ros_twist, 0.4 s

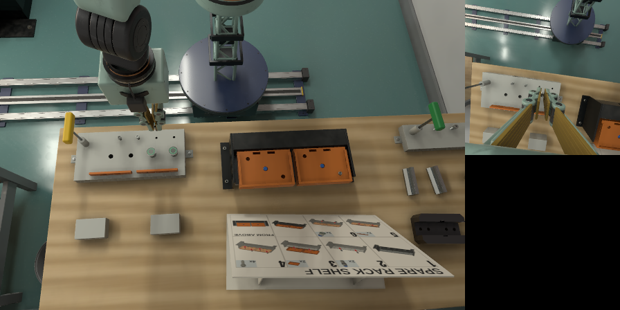R 628 -242 129, 1 0 -100, 0 100 0, 8. Base. Camera 977 -108 871, -32 8 -94, 7 100 6

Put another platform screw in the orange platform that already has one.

twist: {linear: {x: 0.046, y: 0.203, z: 0.054}, angular: {x: 0.01, y: 0.01, z: 0.00}}
gripper: {position: 0.000}
cmd_vel: {linear: {x: 0.000, y: 0.000}, angular: {z: 0.000}}
